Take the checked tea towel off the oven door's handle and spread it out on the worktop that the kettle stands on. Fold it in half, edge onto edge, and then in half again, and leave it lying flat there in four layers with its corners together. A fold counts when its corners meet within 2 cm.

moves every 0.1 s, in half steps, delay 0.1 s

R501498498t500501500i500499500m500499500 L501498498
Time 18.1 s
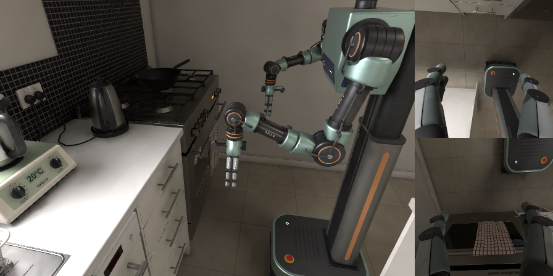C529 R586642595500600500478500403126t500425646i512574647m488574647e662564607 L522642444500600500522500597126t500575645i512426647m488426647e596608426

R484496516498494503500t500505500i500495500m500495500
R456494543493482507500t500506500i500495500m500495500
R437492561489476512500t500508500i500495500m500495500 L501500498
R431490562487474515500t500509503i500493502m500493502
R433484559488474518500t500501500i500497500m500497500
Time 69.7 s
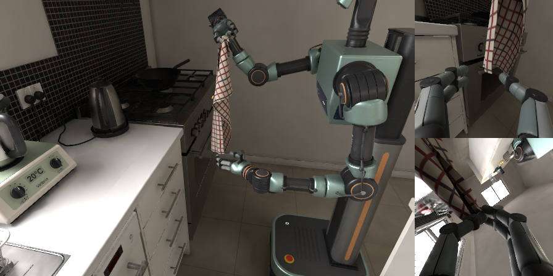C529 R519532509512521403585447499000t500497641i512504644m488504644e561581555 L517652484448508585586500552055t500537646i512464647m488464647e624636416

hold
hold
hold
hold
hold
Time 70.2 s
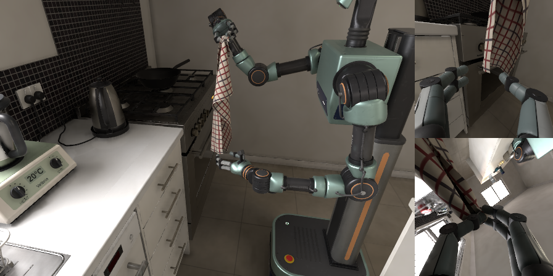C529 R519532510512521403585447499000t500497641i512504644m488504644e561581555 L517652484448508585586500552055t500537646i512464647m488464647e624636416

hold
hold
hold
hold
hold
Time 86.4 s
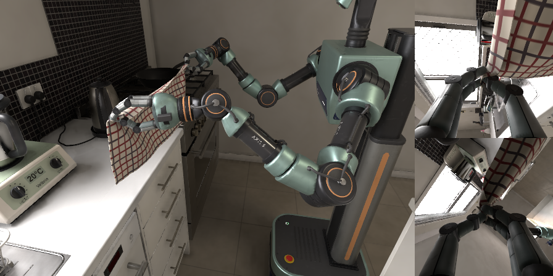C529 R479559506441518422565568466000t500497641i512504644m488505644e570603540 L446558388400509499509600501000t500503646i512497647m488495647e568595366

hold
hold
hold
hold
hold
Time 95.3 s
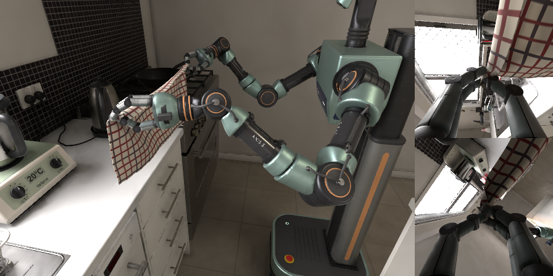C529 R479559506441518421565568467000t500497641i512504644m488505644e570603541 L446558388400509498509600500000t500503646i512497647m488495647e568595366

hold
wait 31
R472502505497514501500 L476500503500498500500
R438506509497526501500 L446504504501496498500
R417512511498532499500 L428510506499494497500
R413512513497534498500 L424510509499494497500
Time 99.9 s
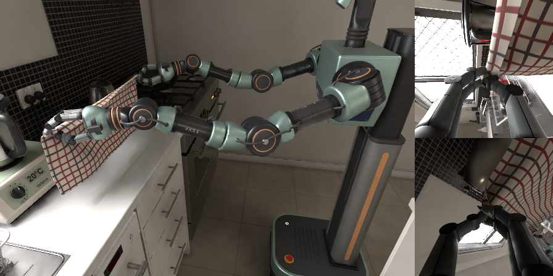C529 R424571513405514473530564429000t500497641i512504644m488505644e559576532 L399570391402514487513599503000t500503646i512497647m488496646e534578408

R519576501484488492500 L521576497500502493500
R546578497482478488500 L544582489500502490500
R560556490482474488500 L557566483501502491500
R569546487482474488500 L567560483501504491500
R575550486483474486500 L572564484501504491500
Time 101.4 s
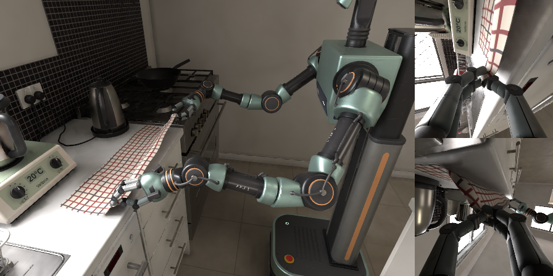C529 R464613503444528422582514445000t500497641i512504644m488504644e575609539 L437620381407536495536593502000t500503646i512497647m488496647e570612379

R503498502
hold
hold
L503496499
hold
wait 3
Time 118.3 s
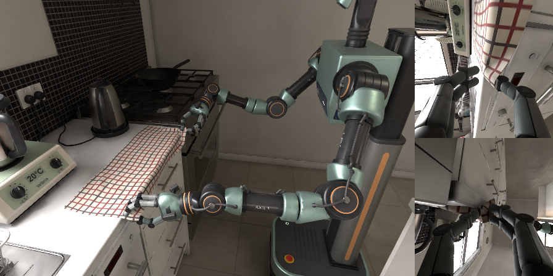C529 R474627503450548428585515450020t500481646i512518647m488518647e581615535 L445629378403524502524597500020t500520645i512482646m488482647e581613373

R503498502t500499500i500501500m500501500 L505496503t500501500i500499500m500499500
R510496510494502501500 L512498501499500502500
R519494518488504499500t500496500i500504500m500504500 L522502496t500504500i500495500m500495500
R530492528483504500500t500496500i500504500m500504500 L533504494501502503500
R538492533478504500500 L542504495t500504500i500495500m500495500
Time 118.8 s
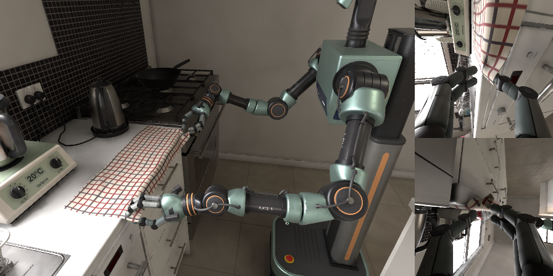C529 R477626506448542426584512448026t500478646i512521647m488521647e584618537 L448630378403523502523597500027t500523645i512479646m488479646e585612370

R542496538474506499500t500495500i500505500m500505500 L548506494499502504500t500504500i500495500m500495500
R542500538471508497500t500497500 L547506496499504504500t500505500i500496500m500495500
R535502531476506496500t500495500i500505500m500505500 L540506498i500496500m500496500
R527504524478506493500t500497500 L531504497501502503500t500504500i500496500m500496500
R515502513466514465500t500494500i500506500m500506500 L519502501t500505500i500495500m500495500
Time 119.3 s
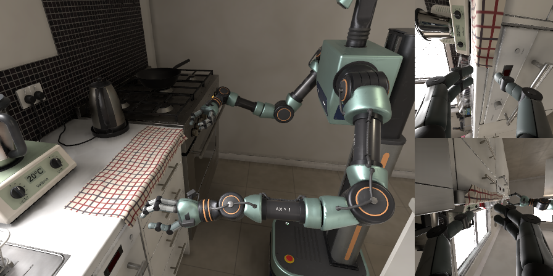C529 R486626514445528421581496442038t500472646i512527647m488527647e595626544 L458632376402521505521598499039t500529645i512472646m488472647e593607362

R507500505452522436500 Li500496500
R502498501443526420500
R502498501442526419500 L503496499
R503498502442528419500
R503498502441528416500 L504496501
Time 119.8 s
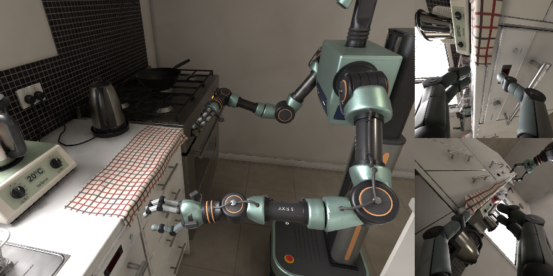C529 R487626515445526421539424448047t500468646i512531647m488531647e596626545 L459632376402520505520598499047t500532645i512469646m488469647e594607362

R503498502441528416500
R502498501445526421500
R502498501464516449500
hold
hold
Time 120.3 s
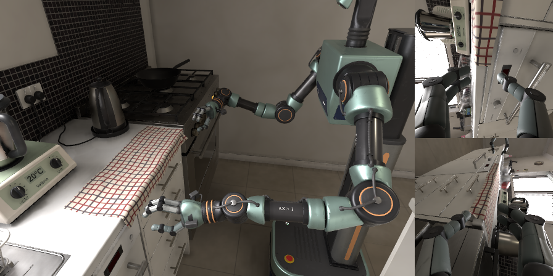C529 R487626515445526421485404479047t500468646i512532647m488531647e595626545 L459632376402520505520598499047t500532645i512469646m488469647e594607362

hold
hold
hold
L503484507507500497500t500501500i500499500m500499500
L502468511513498495500t500503500i500497500m500497500
L498448518522496493500
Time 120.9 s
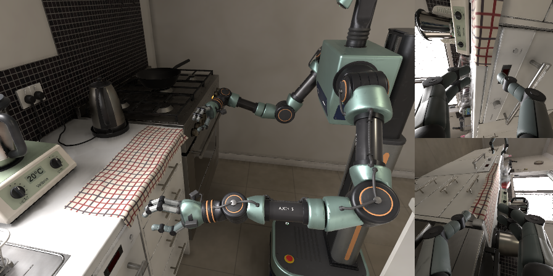C529 R487626515445526421485404478047t500468646i512532647m488531647e595626545 L459630377402521505522598503048t500533645i512468646m488468647e593605360

L496438524529494493500t500504500i500496500m500496500
L495434533532494493500
L491438538532494493500t500504500i500496500m500496500
L487446544533494491500i500496500
L483452554533494491500t500504500i500496500m500496500
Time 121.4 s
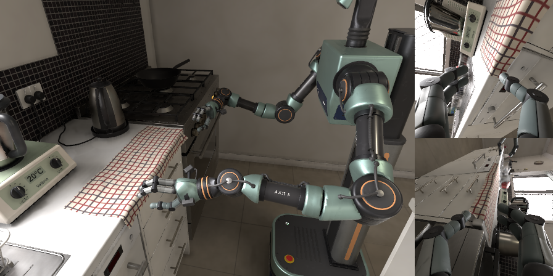C529 R487626515445526421485404478047t500468646i512532647m488531647e595626545 L456616385404527507527592529058t500538645i512463646m488463646e588601359

L478460567533492491500i500497500
L473468576531492490500t500504500i500496500m500496500
L467478587531492490500
L465486594531490490500t500504500i500496500m500496500
L461494599532490488500i500497500m500496500
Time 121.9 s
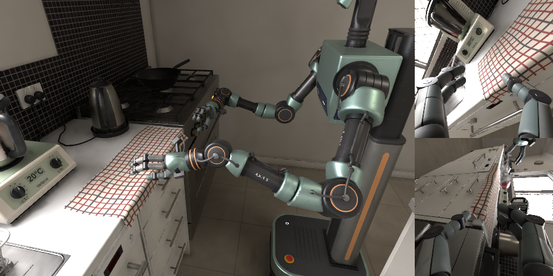C529 R487626515445526421485404478047t500468646i512532647m488531647e595626545 L448608406406534509532574559068t500543645i512458646m488458647e574616381

L457498602532490488500t500504500i500496500m500496500
L457504599531490490500m500497500
L458510597531490490500t500503500i500496500m500497500
L462514588530490489500t500503500m500497500
L463516579530490489500t500503500i500497500m500496500
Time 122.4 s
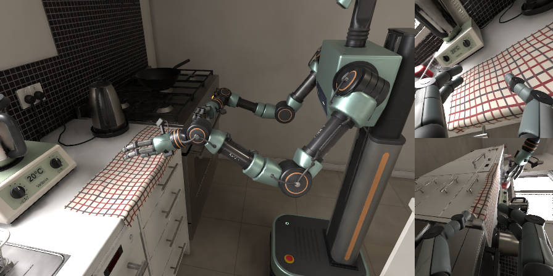C529 R487626515445526421485403478047t500468646i512532647m488531647e596626545 L437610430409540511533552579077t500547645i512453646m488454647e560619412

L465520568528490490500t500504500i500496500m500496500
L468522558526488491500
L470522547524488493500t500504500i500496500m500496500
L472522541524488493500m500497500
L474524535524488493500t500504500i500496500m500496500
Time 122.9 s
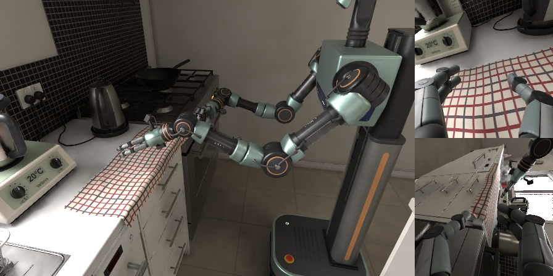C529 R487626515445526421485403478047t500468646i512532647m488531647e596626545 L427616446412545513528528592087t500553645i512449646m488449647e553614426

L475524529524488493500
L481520521519492494500t500503500i500497500m500497500
L487516515515494496500
L493516510m500499500
L497522505
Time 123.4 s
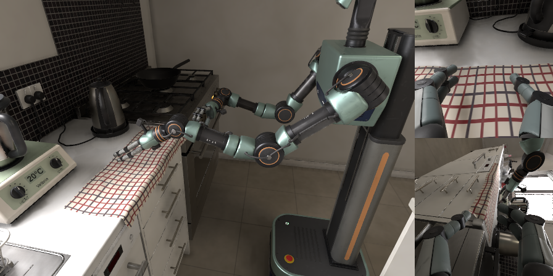C529 R487626515445526421485403478047t500468646i512532647m488531647e596626545 L421622453413548514521509597095t500557645i512445647m488445647e549609431

L499520502
L502518501
L500510500
L497506501
L489504502
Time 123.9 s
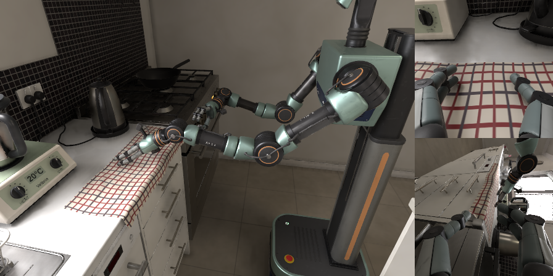C529 R487626515445526421485403478047t500468646i512532647m488531647e596626545 L421626453413548514521509597095t500557645i512445647m488445647e549609431

L482504505
L479504505
L481504504t500500501
L481504504
L483504503
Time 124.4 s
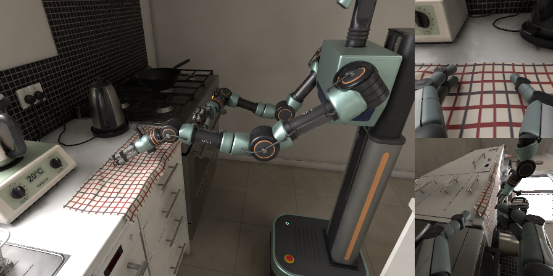C529 R487626515445526421485403478047t500468646i512532647m488531647e595626545 L415626454413548514521509597095t500557645i512445647m488445647e544602432

L486504503
L491504503t500499500
hold
hold
hold
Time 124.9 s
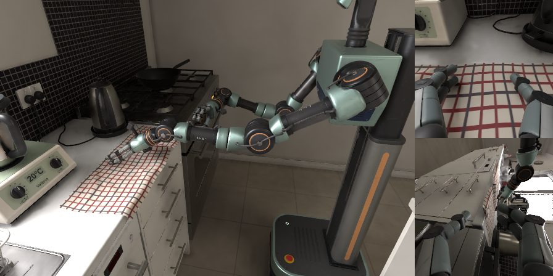C529 R487626515445526421485403478047t500468646i512532647m488531647e595626545 L412626455413548514521509597095t500557646i512445647m488445647e542598433

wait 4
L504488498
L508474496t500499500i500501500
L514468490494502501500t500496500i500504500m500503500
L522474481488504504500t500491501i500507501m500507501
L531472468481508506500t500498500i500502500m500503500
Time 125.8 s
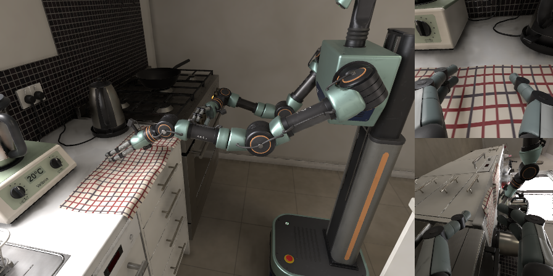C529 R487626515445526421485403479047t500468646i512532647m488531647e596626545 L414622453413548514522513597088t500553646i512448647m488447647e544602432

L538464458474512509500t500496500i500504500m500504500
L544462453473514511500t500502499i500501499m500501499
L548464448473514511500t500498500i500504500m500504500
L548466443474512509500t500486500i500512500m500512500
L549468439473512508500t500496500i500503500m500503500
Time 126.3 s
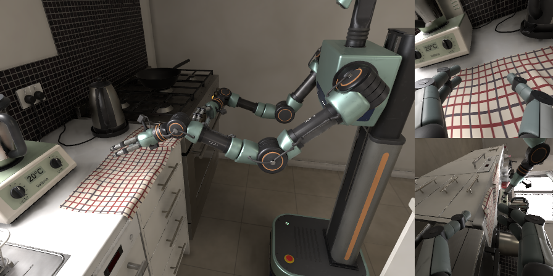C529 R487626515445526421485403479047t500468646i512532647m488531647e596626545 L426613441411543513531537588076t500547646i512454647m488454647e552613421

L550472435472512510500t500495500i500505500m500504500
L552476427469512510500t500504500i500499500m500499500
L555480419468512512500i500502500m500502500
L554484418468510512500t500495499i500507499m500507499
L553490415468510512500t500498500i500502500m500502500
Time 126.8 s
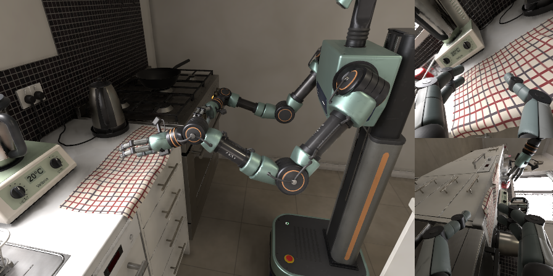C529 R487626515445526421485403478047t500468646i512532647m488531647e596626545 L439607421408538511534563570069t500545646i512459646m488459647e564619400

L552496417468510512500t500490499i500507500m500507500
L553502415468512512500t500498500i500501500m500501500
L548508419469512510500t500497500i500501500m500502500
L543516423468510512500
L537522431468510512500t500497500i500502500m500502500
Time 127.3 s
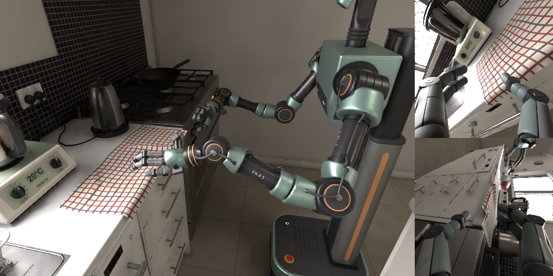C529 R487626515445526421485403478047t500468646i512532647m488531647e595626545 L451609399406531510532583545059t500539646i512463646m488463646e580610370

L533532438468510512500t500495500i500504500m500504500
L527538446469508510500t500497500i500503500m500503500
L519546455470506509500t500494499i500504500m500505500
L515552460472506510500t500487497i500510498m500510498
L512556465472506510500t500498500i500502500m500502500
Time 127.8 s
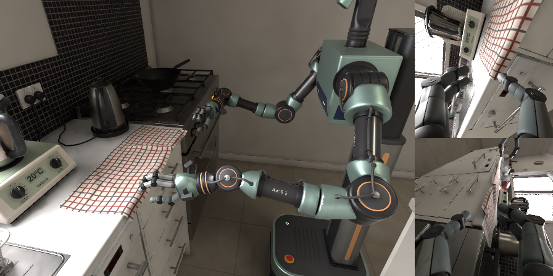C529 R487626515445526421485403478047t500468646i512532647m488531647e595626545 L457620385404525509526595517044t500530645i512469646m488469646e591602359

L509556470472506510500t500493499i500506499m500506499
L506546477477504509500t500504501i500499501m500499501
L506534485484502506500t500503501
L506516492491502503500
L506504499
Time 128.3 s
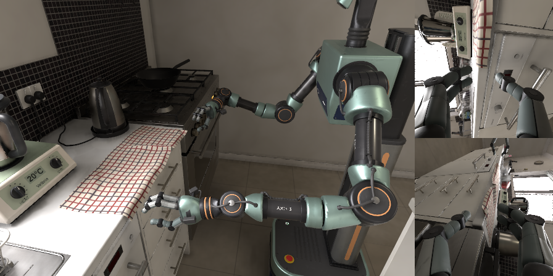C529 R487626515445526421485404478047t500468646i512532647m488531647e595626545 L458631379402520508520598499042t500530645i512471646m488471647e593607362

hold
hold
R493504495 L495496504
R482510488t500501500i500499500m500499500 L484498509t500499500m500501500
R468516476497500501500t500505499i500496499m500496499 L472500512i500501500
R458518466t500503500i500497500m500497500 L464500517i500501500
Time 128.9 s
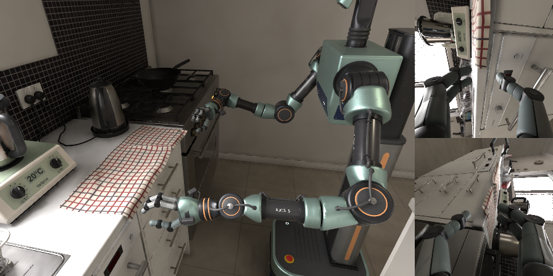C529 R484628513445526421485403479046t500468646i512531647m488531647e592624543 L456632380402520509520598499042t500530645i512471646m488471647e590611366

R454514461499500502500t500505499i500496499m500495499 L460498519t500496499i500503499m500503499
R455508462t500501500i500499500m500499500 L462498517t500499500i500500501m500501500
R465502469 L471496514i500500501
R474498478t500502500i500497500m500497500 L480494511t500498500i500503500m500503500
R488496489t500505499m500496499 L492492504t500494499i500505499m500504499
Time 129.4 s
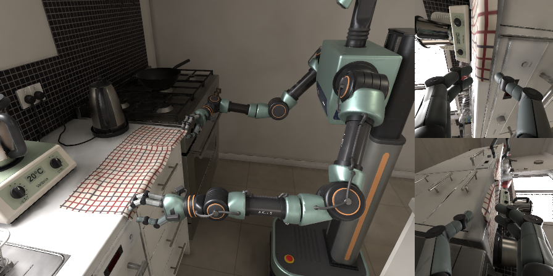C529 R472631503445525420486403480038t500472645i512528646m488527646e583618539 L446632384402520509520598499039t500528645i512472647m488473646e582616375

Rt500502500m500497500 L501490503t500497500i500504500m500503500
R503494499t500504500i500496500m500496500 L503490502t500496500i500505500m500504500
R503494502t500503501i500496501 L503492502t500493498i500506498m500505499
R503494502t500504500i500496500m500496500 L504492501t500498500i500503500m500502500
R503494502t500504500i500495500m500496500 L504492501t500497501i500504501m500503501
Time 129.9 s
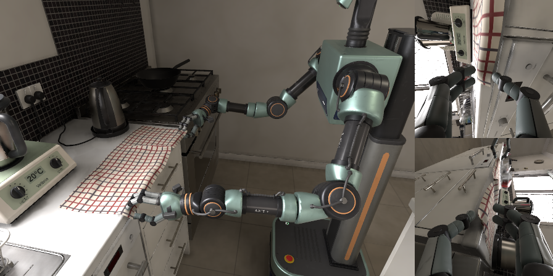C529 R471630503445525420486403480027t500478645i512522647m488521646e583617538 L445630384402520509520598498024t500520644i512480645m488479646e582615375

Rt500504500i500495500m500496500 L503492502m500503501
R502494501t500504500i500495500m500496500 L503490502t500493500i500504500m500507500
R502492501t500504500i500495500m500496500 L503490502t500495500i500506500m500505500
Rt500504500i500495500m500496500 L504492501t500495500i500506500m500505500
R504494501t500504500i500495500m500496500 L504492501t500496500i500505500m500505500
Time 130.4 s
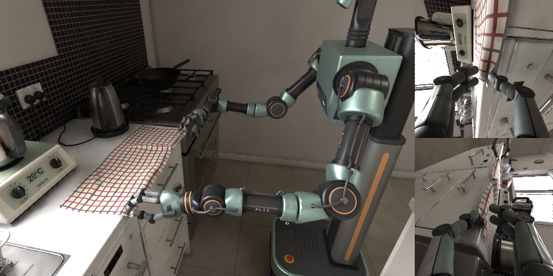C529 R471629503445525421486403480015t500484645i512515647m488516646e583617538 L445629384402520509520598499013t500515645i512485647m488485646e582615374

Rt500504500i500495500m500496500 L503490502t500496500i500506500m500505500
R502494501t500504500i500495500m500496500 L503492502t500496500i500506500m500505500
R502496501t500504500i500495500m500496500 Lt500496500i500506500m500505500
Rt500504500i500495500m500496500 Lt500496500i500506499m500505500
Rt500504500i500495500m500496500 Lt500496500i500506499m500505500
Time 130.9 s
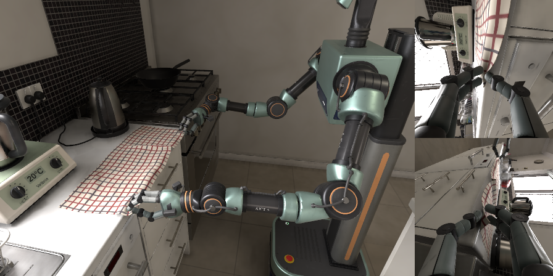C529 R471629503445525421486403479003t500490645i512508647m488510646e583617538 L445628384402520509520598499000t500509645i512493647m488492647e582615374

Rt500504500i500495500m500496500 Lt500496500i500505500m500505500
Rt500504500i500494500m500496500 Lt500495500i500505500m500505500
Rt500505500m500495500 Lt500494499m500506499
Rt500506500m500495500 Lt500492496i500507497m500507497
Rt500501499m500494499 Lt500480489i500518491m500517492
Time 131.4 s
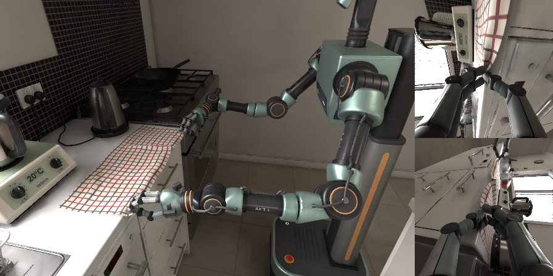C529 R471629502445525420486403480000t500493647i512505648m488506647e583617538 L445628384402520509520598499000t500507647i512496648m488495648e582615374

Rt500509496i500490496m500493497 Lt500470480i500526485m500525486
Rt500522488i500481490m500484492 Lt500468478i500527483m500526484
Rt500532479i500473484m500476486 Li500526484
Rt500534477i500472483m500474485
Rt500532478
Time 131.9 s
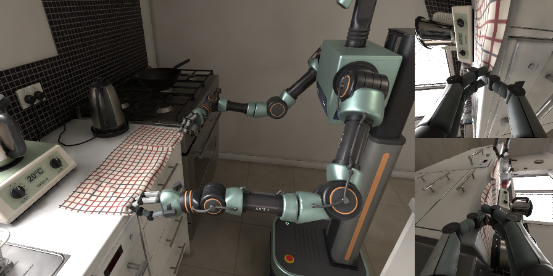C529 R471629502445525420486403480000t500496645i512500647m488505647e583617538 L445628384402520509520598499000t500504645i512499647m488499646e582615374

Ri500477485
Rm500474485
hold
R503498507497500501500 L505496496500498500500
R505498511496500502500 L505494489500496500500
R508494510 L506490487500496500500
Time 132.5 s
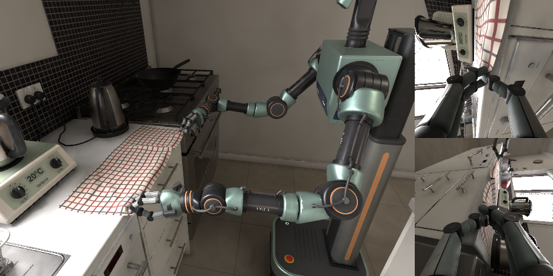C529 R471629503445524420486403481000t500498644i512498646m488505647e583617539 L445628383402521507521598499000t500504645i512499647m488499646e582614373

R512486508 L508484488500496500500
R515464503499500502500 L512464493501494503500
R519440501496500502500 L517440497499494504500
R521416497494502505500 L520416499500494507500
R522400496494504505500 L521398497500492507500
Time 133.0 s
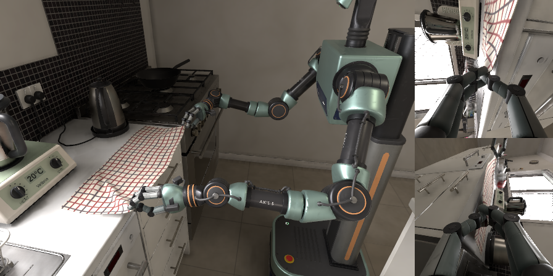C529 R475617504444520420488402484000t500498644i512498646m488505647e585619538 L448617381402518503518598500000t500504645i512499647m488499646e584609367

R525390495494502505500 L521390497500488507500
R528390495495500504500 L521386497500486507500m500523486
R529390496495500504500 L526386498501486506500
R529392496495500504500 L528390498499486504500
R528392495495500504500 L528394498498488506500t500471480
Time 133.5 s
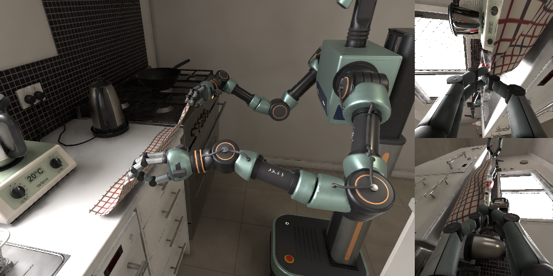C529 R481588502442515420491401488000t500498644i512498646m488505647e584618535 L453588379401513491513599502000t500504645i512499647m488499646e584591355

R522404496495500504500 L524404497498490506500
R516426499 L517426497499492504500
R509456501498500503500 L510454500499494504500
R499492502 L501492503501498503500
R491526503500502500500 L492526502501502498500
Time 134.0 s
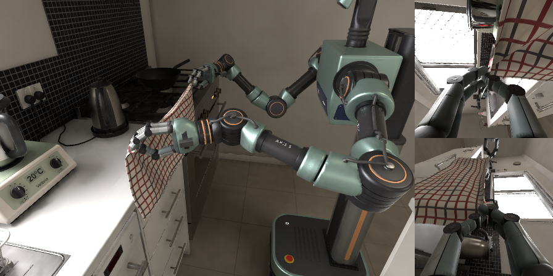C529 R484573502441512420493401491000t500498644i512498646m488505647e580615534 L456573379402509485509600502000t500504645i512499647m488499646e583582351

R473550508505506496500 L476548503501504496500
R452558513506510495500 L460556509500504493500
R433554517506516495500 L438554516501504491500
R419552522506522495500t500528481 L419550522501504491500
R415546522508526496500i500481487 L412546527501504491500
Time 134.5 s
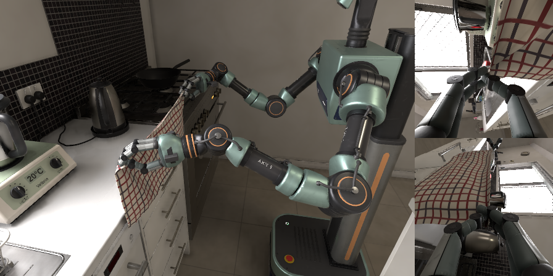C529 R469588505433518428487402487000t500500643i512496644m488505647e578613535 L442587381402516489516599503000t500504645i512499647m488499646e572605370

R415546522506528495500 L414544526500502493500
R414544519507528493500 L418544521498498492500
R415544517507528493500 L422544519500496490500
R424540516506528495500t500525482 L427540518500496493500
R438536516503524495500 L438534516501498496500
